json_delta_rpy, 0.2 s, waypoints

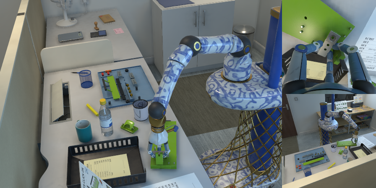R 566 280 63, -1 -2 -100, 30 95 -3, 24, tips 0 -26 147, 13 11 145, -13 11 144. Base. Camera 826 1358 1106, -15 -83 -54, -97 22 -6

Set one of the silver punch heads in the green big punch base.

{"arm": {"position": {"x": 2.0, "y": -0.4, "z": -6.0}, "rotation": {"roll": -0.4, "pitch": 2.4, "yaw": -1.3}, "grip": 0.07, "thumb": {"thumb_x": 0.0, "thumb_y": 11.3, "thumb_z": -4.3}, "index": {"index_x": -4.8, "index_y": -6.2, "index_z": -2.9}, "middle": {"middle_x": 2.1, "middle_y": -6.8, "middle_z": -2.0}}, "base": {"forward": 0.0, "left": 0.1, "turn_left": 0.0}}
